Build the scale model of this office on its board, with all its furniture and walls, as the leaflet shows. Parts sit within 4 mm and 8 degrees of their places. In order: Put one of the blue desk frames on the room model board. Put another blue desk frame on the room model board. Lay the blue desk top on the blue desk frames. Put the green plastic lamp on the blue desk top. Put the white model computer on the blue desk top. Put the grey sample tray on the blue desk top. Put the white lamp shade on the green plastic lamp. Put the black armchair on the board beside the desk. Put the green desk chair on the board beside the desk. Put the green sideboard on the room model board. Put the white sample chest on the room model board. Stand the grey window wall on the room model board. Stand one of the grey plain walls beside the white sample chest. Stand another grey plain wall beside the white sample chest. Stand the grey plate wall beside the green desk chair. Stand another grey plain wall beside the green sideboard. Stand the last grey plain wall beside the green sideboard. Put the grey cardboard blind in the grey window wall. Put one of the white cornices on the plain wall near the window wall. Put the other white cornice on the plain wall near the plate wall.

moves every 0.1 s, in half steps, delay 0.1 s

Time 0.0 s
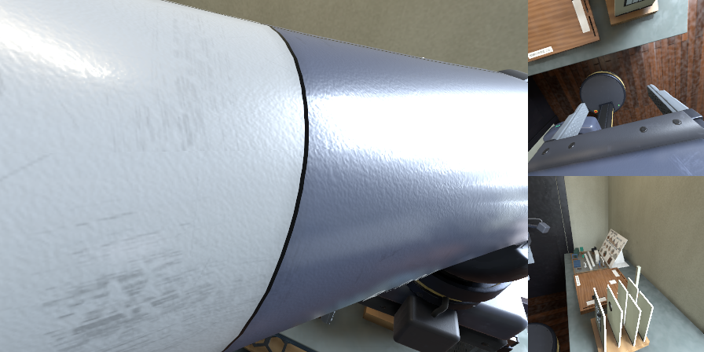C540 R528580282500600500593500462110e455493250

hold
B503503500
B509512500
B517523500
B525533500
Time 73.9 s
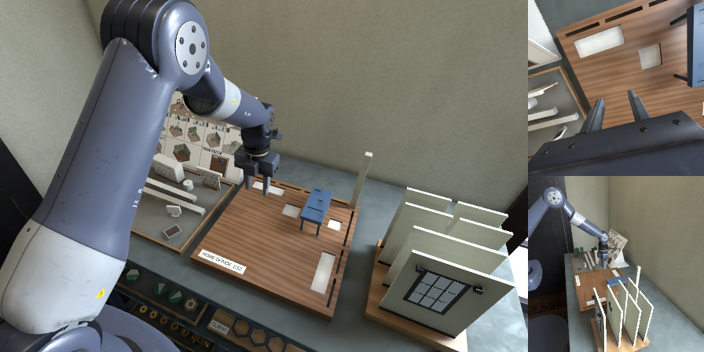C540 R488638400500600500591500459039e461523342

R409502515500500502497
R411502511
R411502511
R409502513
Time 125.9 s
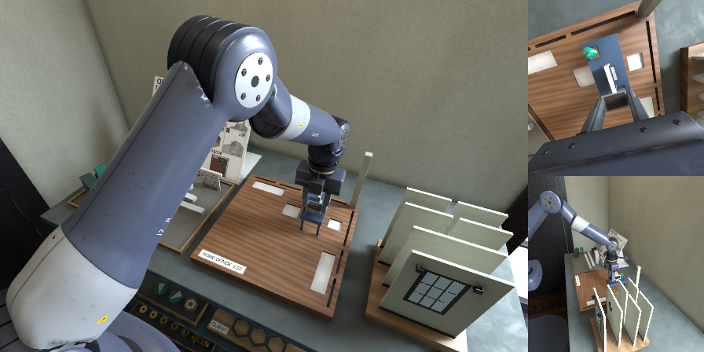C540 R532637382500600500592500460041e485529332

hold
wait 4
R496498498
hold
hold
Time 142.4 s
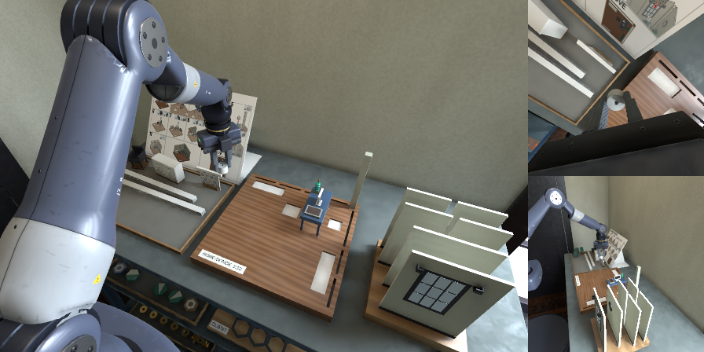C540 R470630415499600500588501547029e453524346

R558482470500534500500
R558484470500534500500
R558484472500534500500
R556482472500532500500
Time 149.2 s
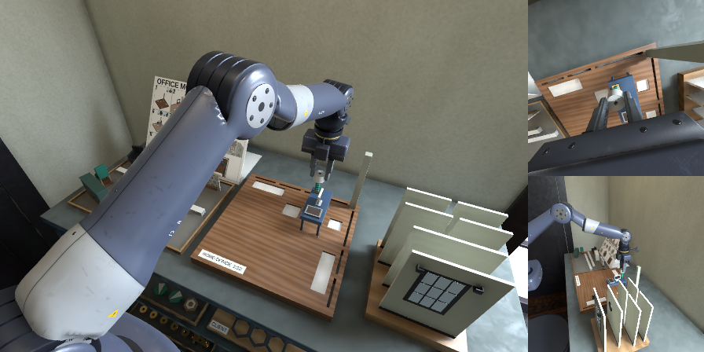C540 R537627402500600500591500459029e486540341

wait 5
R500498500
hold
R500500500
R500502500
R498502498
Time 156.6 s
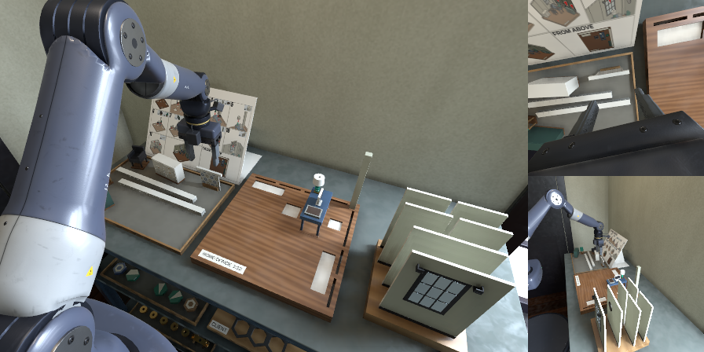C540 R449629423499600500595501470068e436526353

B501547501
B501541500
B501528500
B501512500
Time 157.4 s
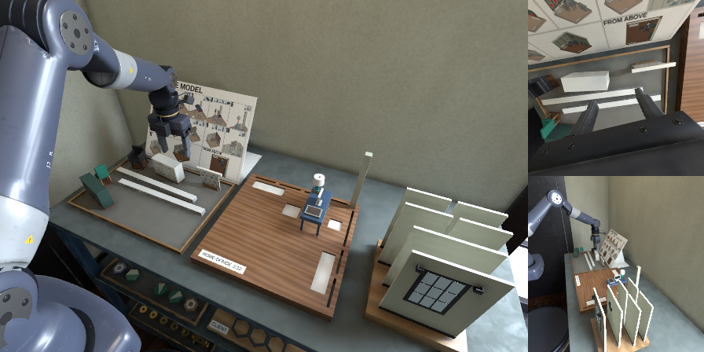C540 R430629432499600500595501470068e420526361

hold
hold
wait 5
R488500505
R471502512500498500500
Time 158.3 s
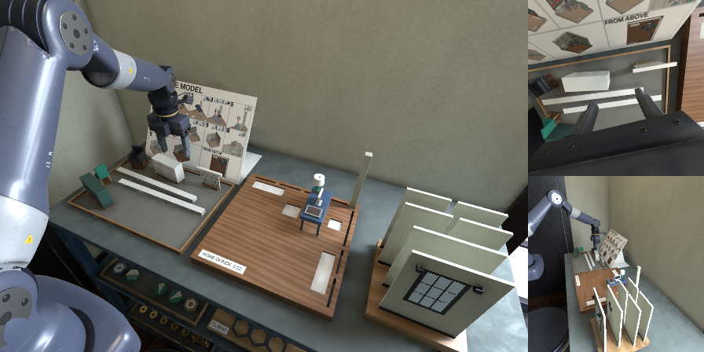C540 R428630433499600500595501470068e419526361

R452502519500496500500
R440498526502496500500
R432500529500496500500
R428504531500494500500
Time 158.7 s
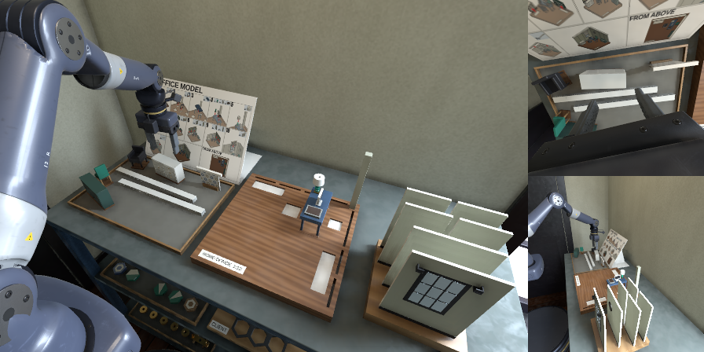C540 R414630439500600500596500474068e413530365

R428506531500494500500
R432506529502496500500
R442508528502496500500
R450510528500496500500
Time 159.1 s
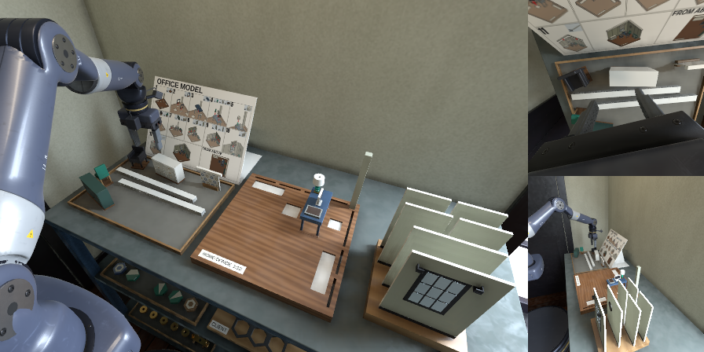C540 R401632446500600500597500477068e405537369

R454512531
R456512529502498500500
R460512525
R466512522500498500500
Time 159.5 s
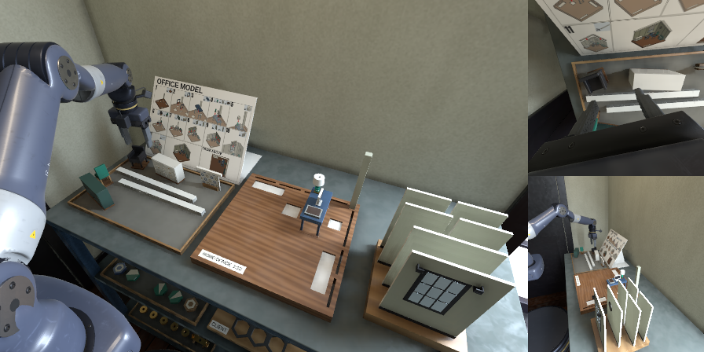C540 R391635452501600500598500478068e400547373

R470512520500498502500
R475510516
R481506513502498500500
R483504511
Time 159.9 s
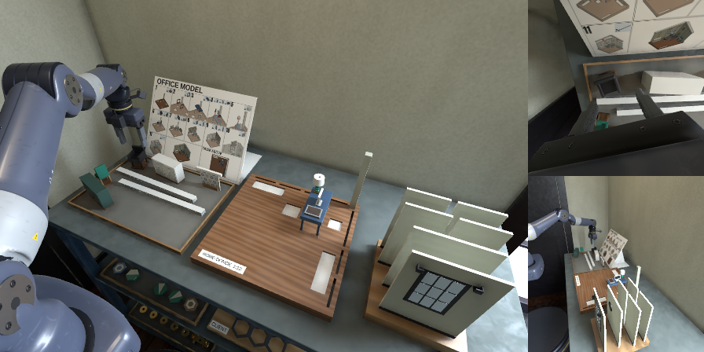C540 R385638457500600500598500480068e397556376

R487502509
R492502505
R496500502
hold
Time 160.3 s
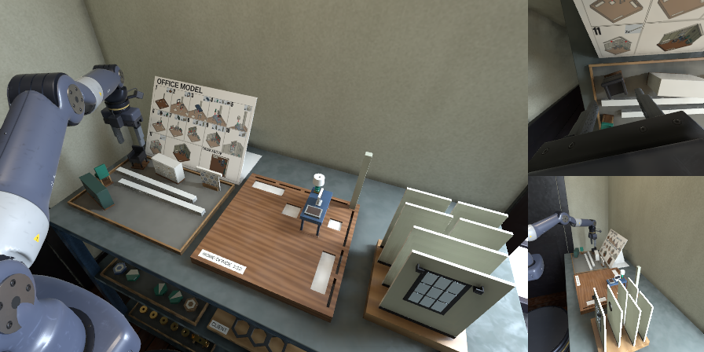C540 R383639458500600500598500480068e396560377

hold
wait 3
R504496498
hold
hold
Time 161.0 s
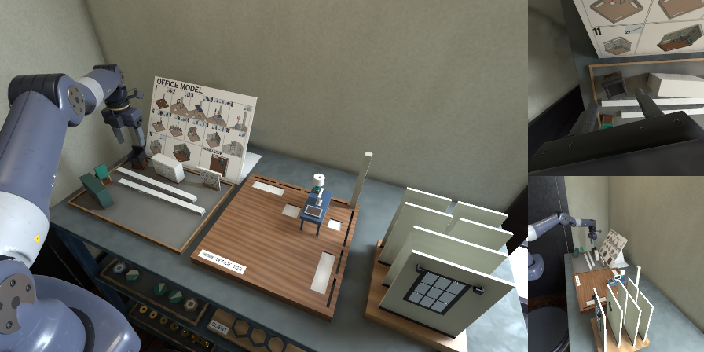C540 R383638459500600500598500480068e396560377

R500498498
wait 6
R502506498500500500497
R502514500
R500522500500500500497
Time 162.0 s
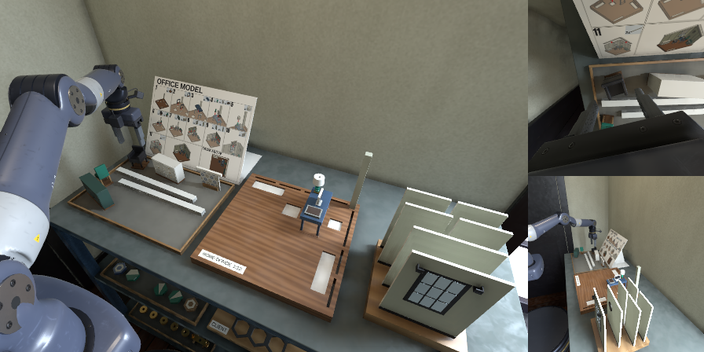C540 R383640459500600500598500480065e396562377

R500526498500500500497
R500528496
R500526496
R498526496
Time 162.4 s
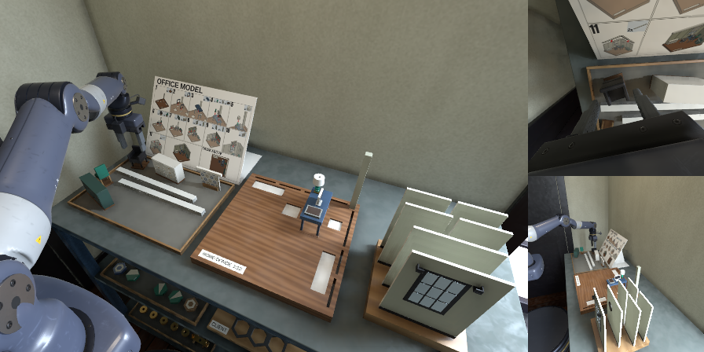C540 R383646459500600500598500480062e396565378

R500526498
R502522500
R502520500
R502516498
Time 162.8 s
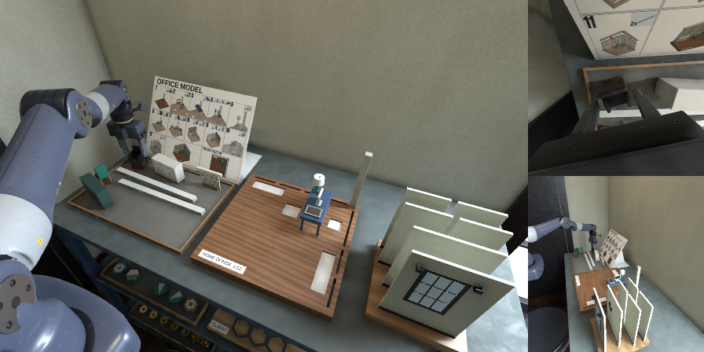C540 R383652459500600500598500480062e396569379

R502512498
R500510498
R500510500
R500506500
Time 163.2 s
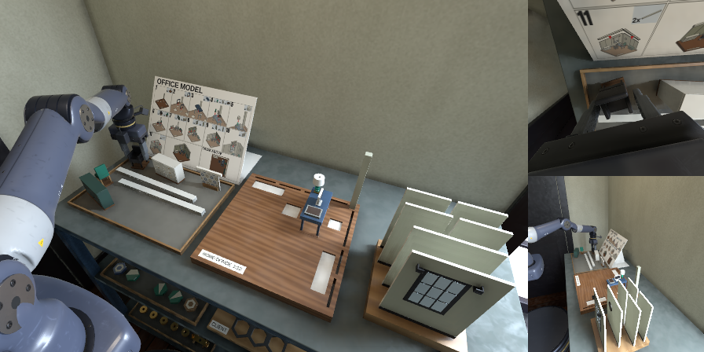C540 R383655459500600500598500480062e396572379

R500504498
hold
hold
hold
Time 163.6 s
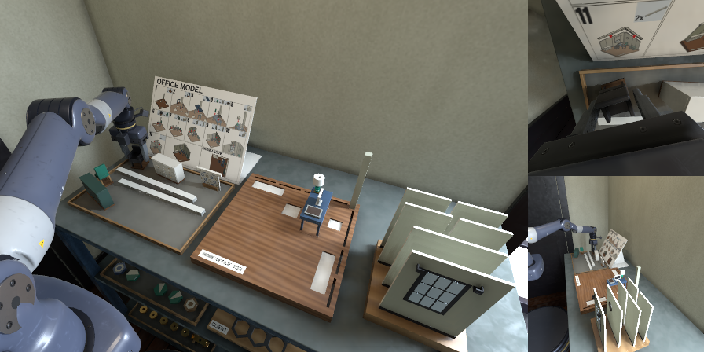C540 R383656459500600500598500480062e396573379

hold
R502498498
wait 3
R500498498500500500496
hold
R500498498500500500496
hold
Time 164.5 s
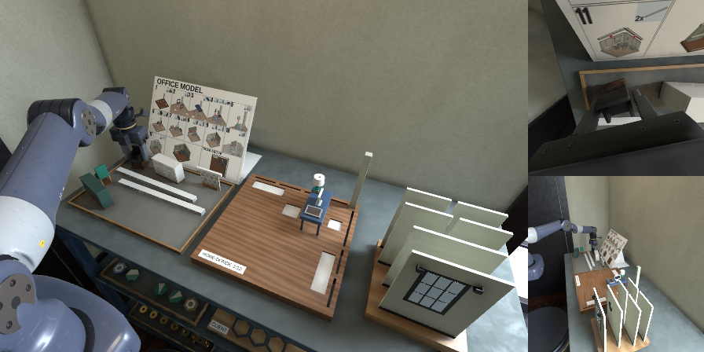C540 R383656460500600500598500480055e396573379

R502498498500500500496
hold
R500498496500500500496
R500496496
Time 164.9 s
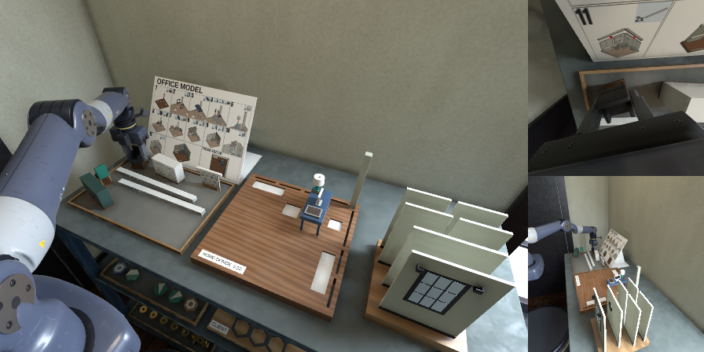C540 R383656460500600500598500480047e396573379

R500496498500500502496
hold
hold
hold
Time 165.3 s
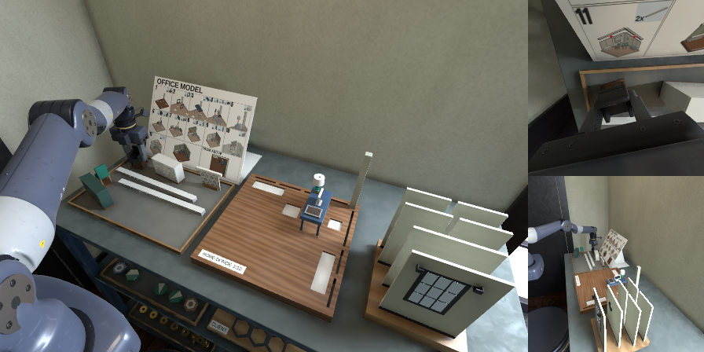C540 R383656460500600500598500480046e396574379

R502498498500500500496
hold
hold
R502482494
R503464492
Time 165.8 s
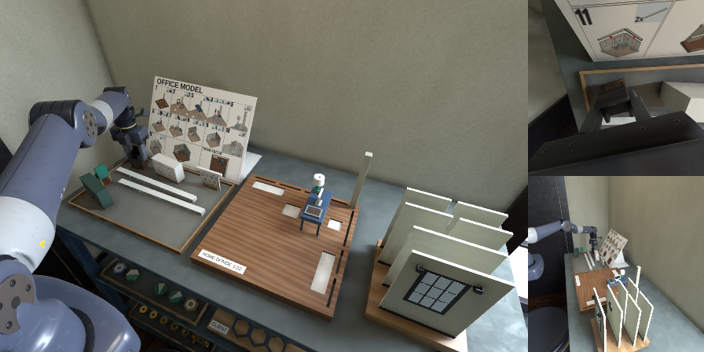C540 R383656459500600499598500480046e396572379

R505442488
R509430485
R517418483500498500500
R528422480500494500500
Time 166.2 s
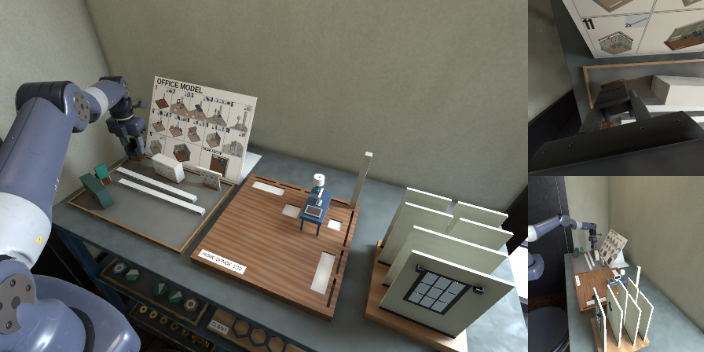C540 R385641457500600500598500481046e397558377

R550442470500486500500
R571468461500480500500
R581486458500476500500
R582494456500474498500
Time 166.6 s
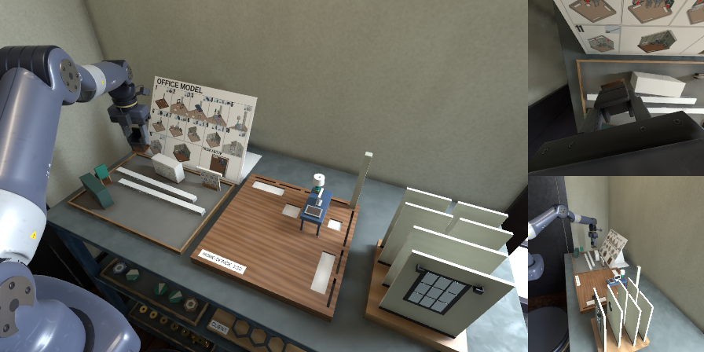C540 R397632451499600500600501492046e404541371

R584496456500474498500
R582496456500474500500
R584496456500474500500
R584494456500474500500
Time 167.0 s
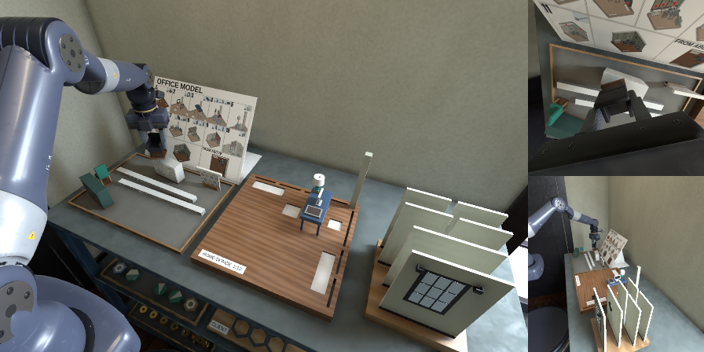C540 R415632441500600500599500513046e414532366

R584496456498474500500
R581498458498474500500
R579500458500474498500
R577500458500474498500
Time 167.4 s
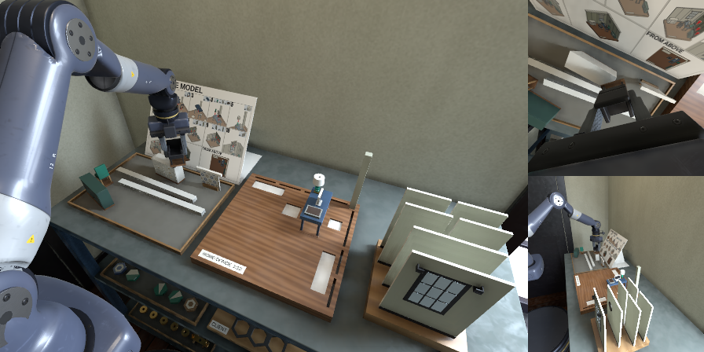C540 R435632431500600500594500535046e423527361

R582498456500474500500
R584498456500476500500
R585494456500474500500
R587490458500474500500
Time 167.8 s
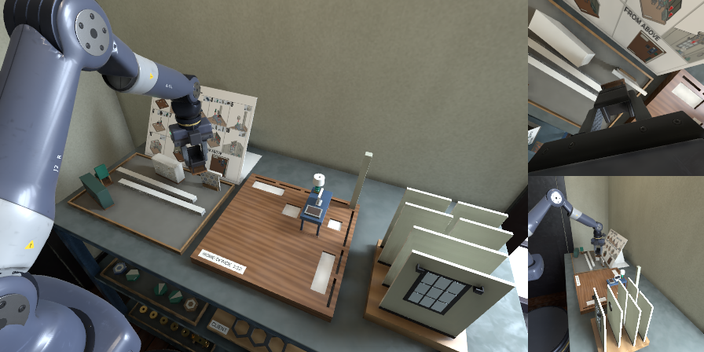C540 R451632423500600500586500550046e432524356

R587494458500474500500
R585498458500474498500
R585502462500474498500
R587506468500476500500
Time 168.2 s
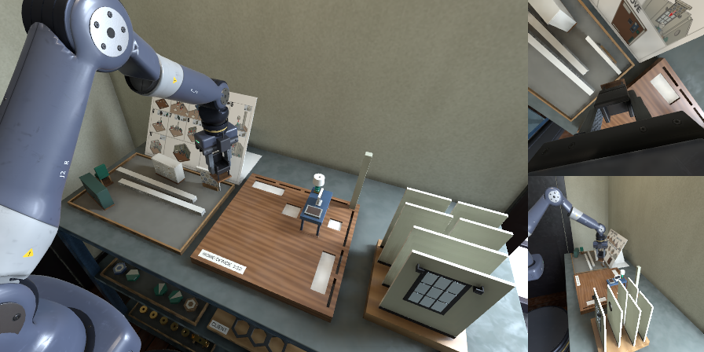C540 R470631414500600500574500567046e441523352

R586512474500476500500
R584514476500476498500
R580514476500476498500
R578514476500478500500
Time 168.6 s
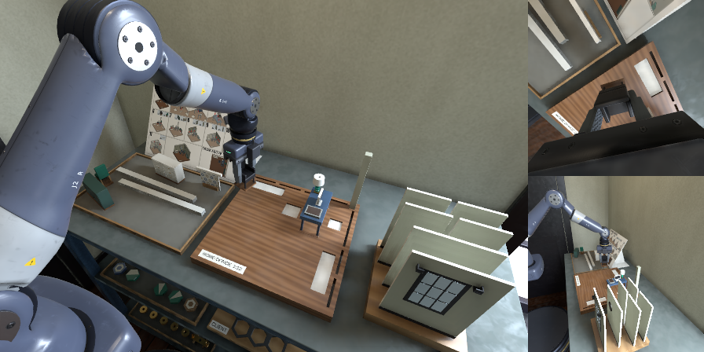C540 R489634408500600500561500580046e451528350

R572510479500480500500
R568508481500482498500
R561510483500484498500
R553512484500486500500
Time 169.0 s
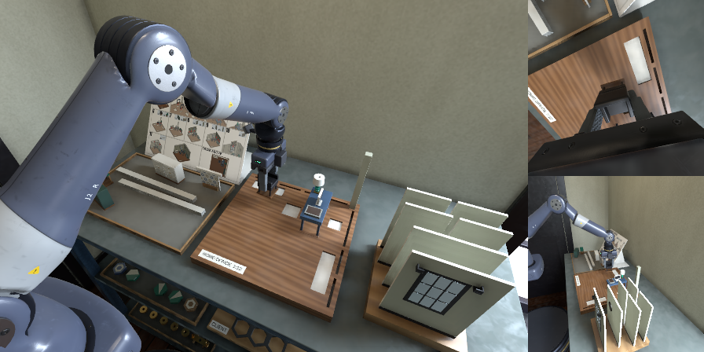C540 R506637403500600500546500589046e460534349

R545516485500490500500
R539518485502494500500
R531520486
R527520488500498498500
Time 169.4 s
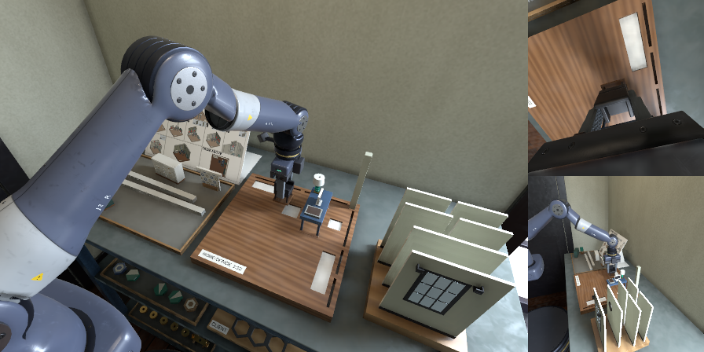C540 R514641400499600500542500591046e465539348

R521516492
R515514491
R511512493
R508506495
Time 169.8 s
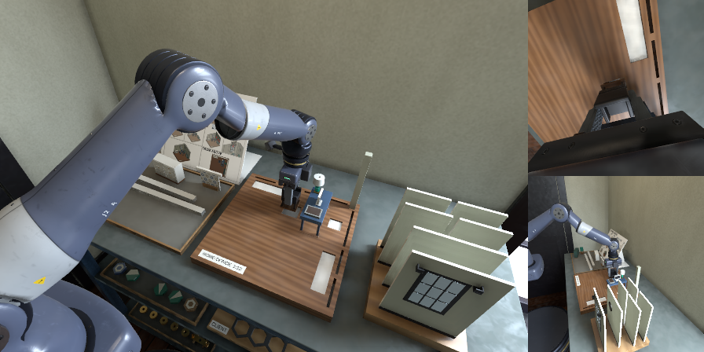C540 R519645398500600500541500591046e468542347

R504502498
R500500498
hold
hold
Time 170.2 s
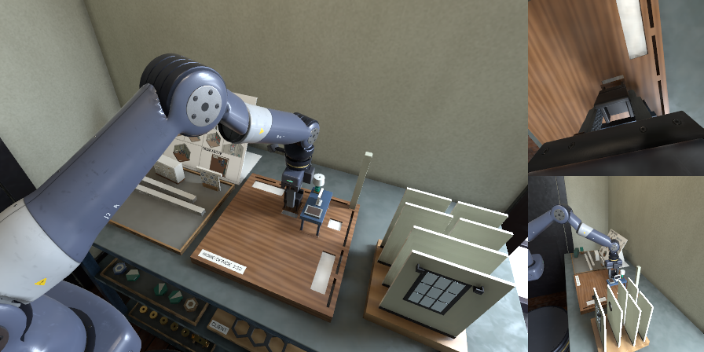C540 R520646398500600500541500591046e468543347

hold
hold
R498498500
R496498500
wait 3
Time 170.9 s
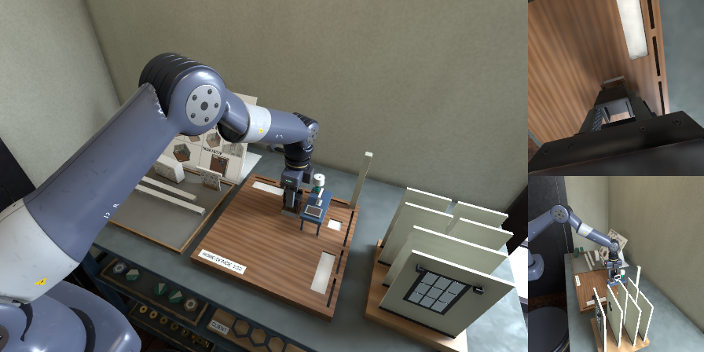C540 R519646398500600500541500591046e468543348

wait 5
R498506500
R498514500
R498516500
R498512500
hold
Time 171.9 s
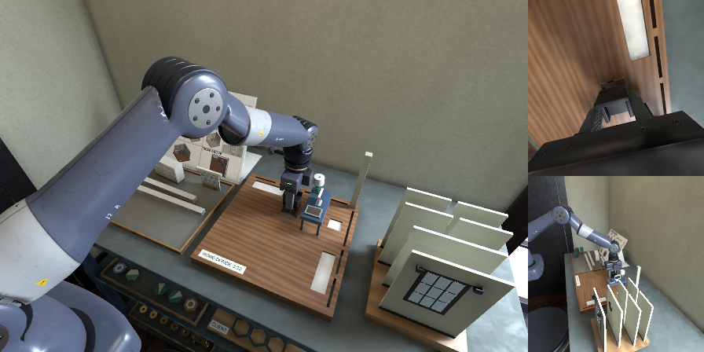C540 R519649399500600500541500591046e469545348

R498500498
hold
hold
hold
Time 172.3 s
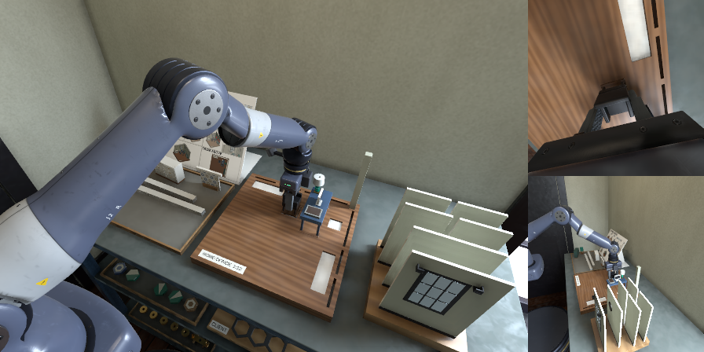C540 R519650399500600500541500591046e469545348

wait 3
R500498498500500502500
hold
hold
R500498498
hold
hold
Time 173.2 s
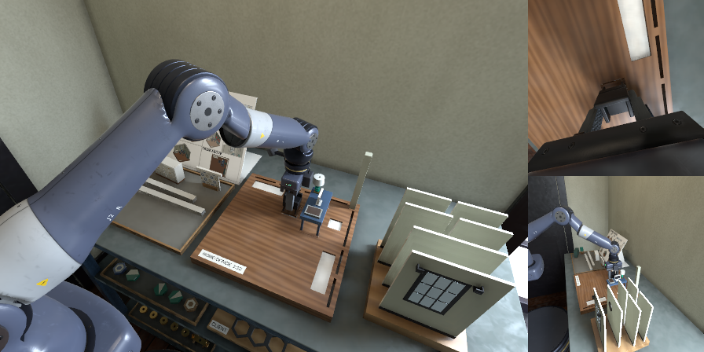C540 R519650398499600500541500591046e469545348

R498498498
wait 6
R500498498
R502500498
R502502498
R500502498
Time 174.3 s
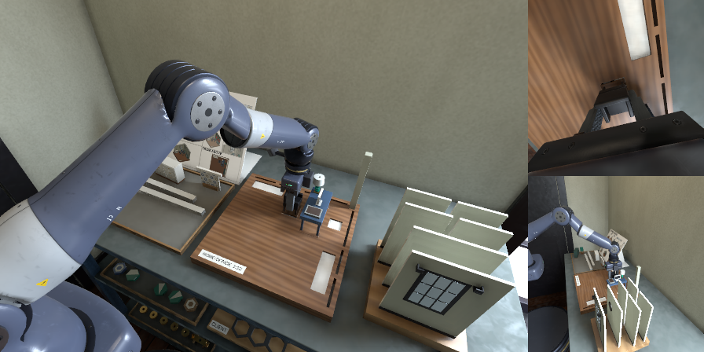C540 R520650398499600500541501591046e469545348

R498502498
R498504498
R500504498
R500506498
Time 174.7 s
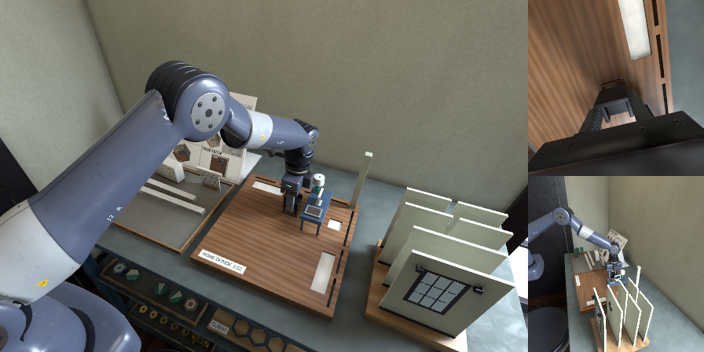C540 R519651398499600500541501591046e469546348

hold
R500500496
hold
hold
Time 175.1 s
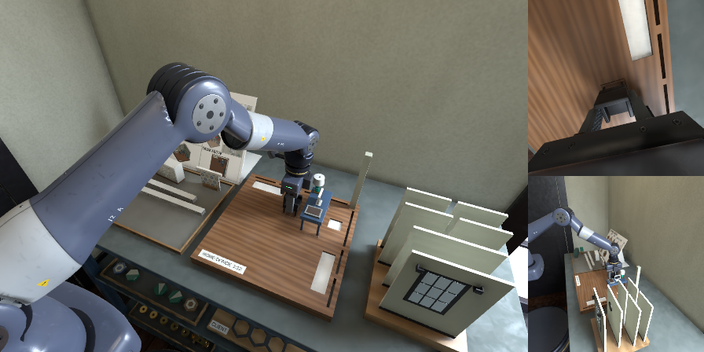C540 R519651398499600500541500591046e470546348

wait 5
R502498498500500498516
hold
hold
R498498498
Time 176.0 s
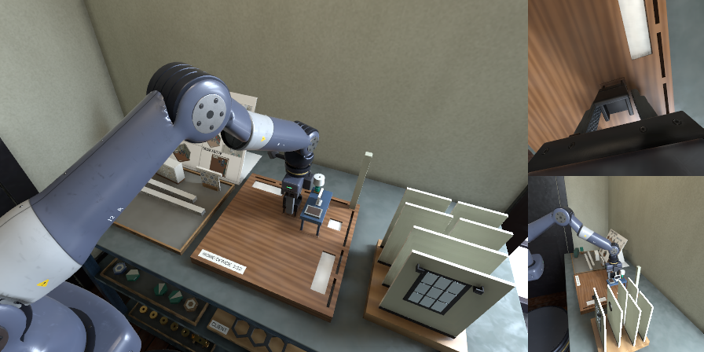C540 R520651398500600500541500591062e470546348

hold
hold
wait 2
R498482498
R498462498500500500496
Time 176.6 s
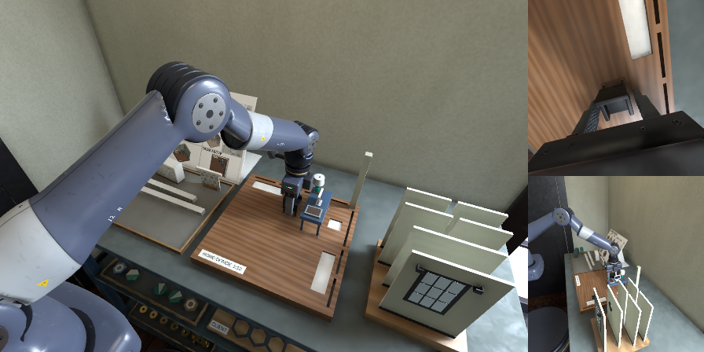C540 R520651398500600500541500591062e469545348

R500442498
R500428498500502500496
R492412499500504500500
R476408504500508502496
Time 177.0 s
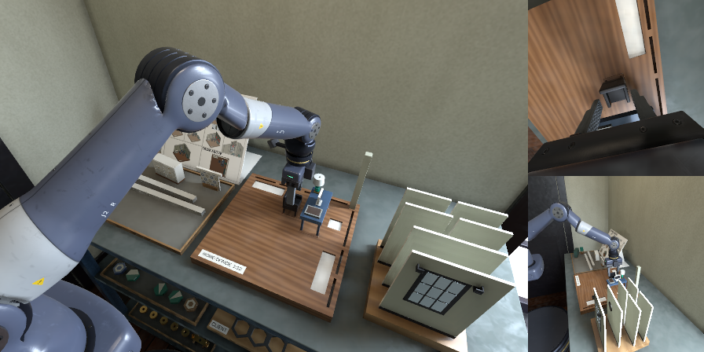C540 R520638398500600500542500591054e466536345

R445430514500518502500
R418458522498528500496
R406480525498534500500
R404490523500534500496
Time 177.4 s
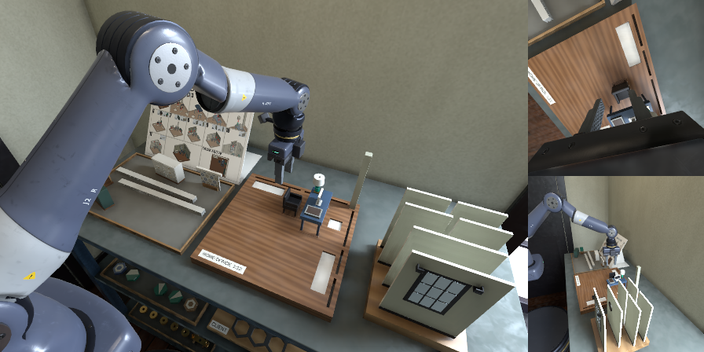C540 R506624402500600500556500583046e456526345

R404496517500532500500
R403494515500534500496
R404494517502534500500
R406492521502534502496
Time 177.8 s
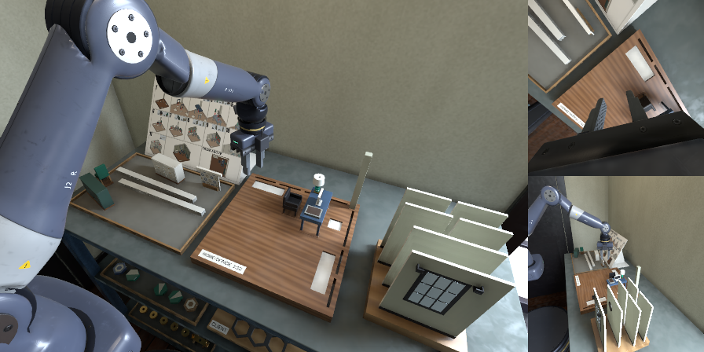C540 R485624407500600500576500565038e445519346

R408494521500534502500
R410496521500532500500
R408494523500532500500
R408494523500534502500
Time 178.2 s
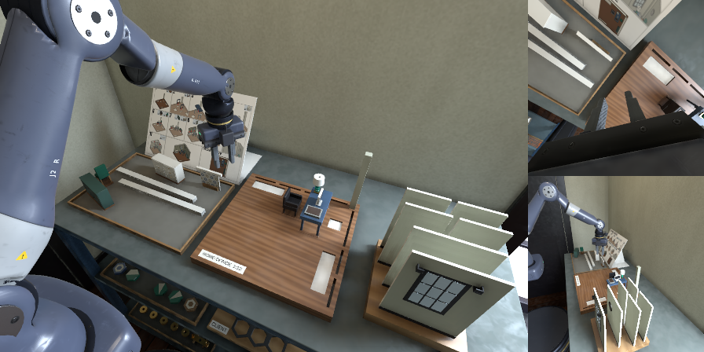C540 R462622413500600500591500541034e434516348

R410496521500534502500
R408496521500534500503
R408494521500534500500
R408494519500532502496
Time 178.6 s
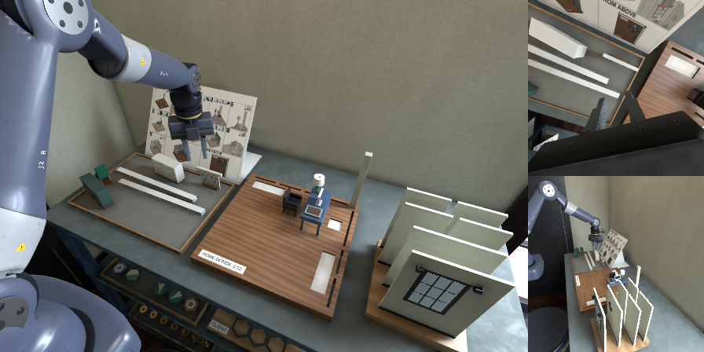C540 R444622418501600500598500520037e425516350

R407496515502532502500
R407498515502534500495
R410496517500534500500
R410494519500534502500
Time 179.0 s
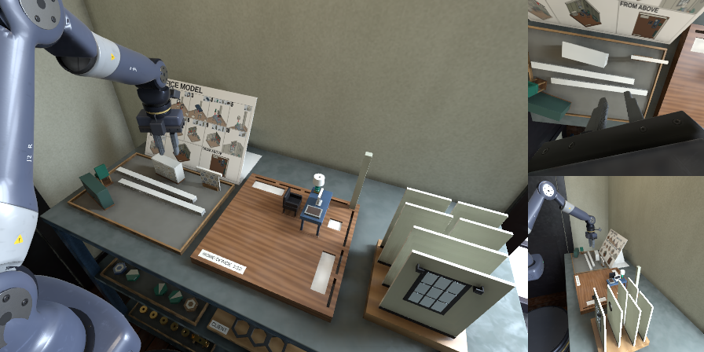C540 R424621422501600500600499494032e415516352

R410494519500534502500
R414494520500532500500
R412494520500532500500
R410494517502534500500
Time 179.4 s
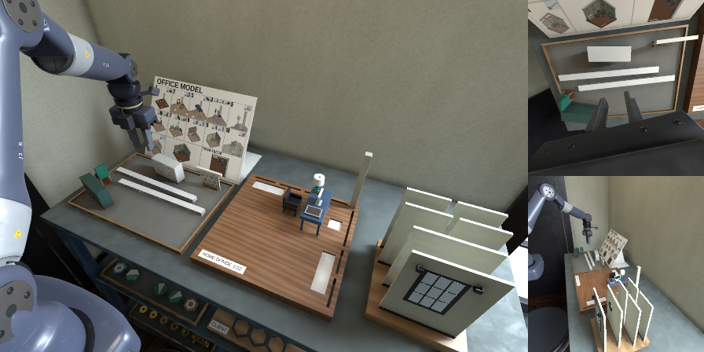C540 R404620427501600500595499469032e406519355

R404502517502534502500
R405516513500530502500
R409538507500524500500
R417556504500520500500
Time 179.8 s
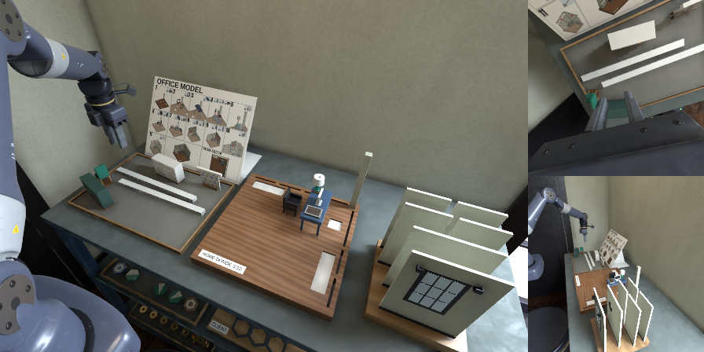C540 R383623431500600500585499447032e395525359

R430556501502514502500
R440548500502510502500
R454536499500508500500
R468528498500506500500
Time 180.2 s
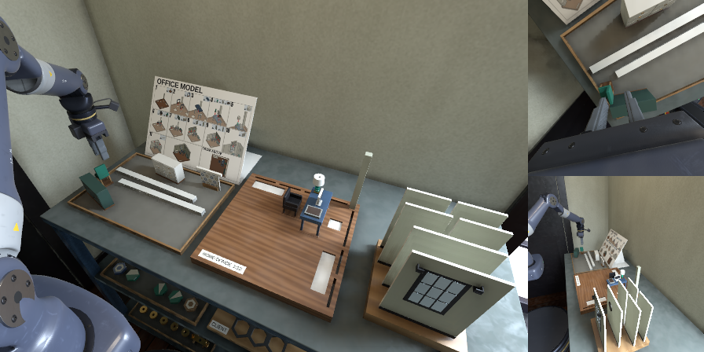C540 R368635432500600500579500439032e387533363

R486512497
R496502498
hold
hold
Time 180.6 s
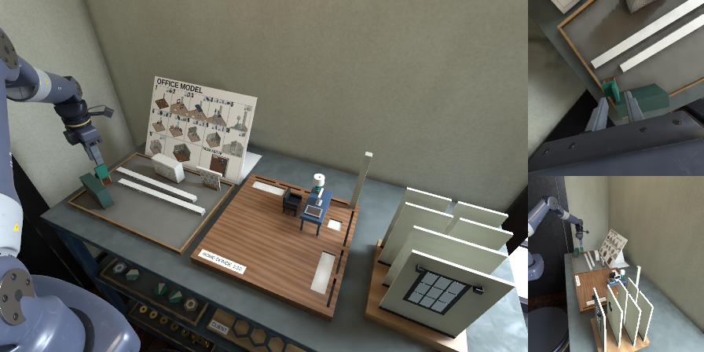C540 R365638432500600500578500437032e386534363

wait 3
R504496496
hold
R502498498
hold
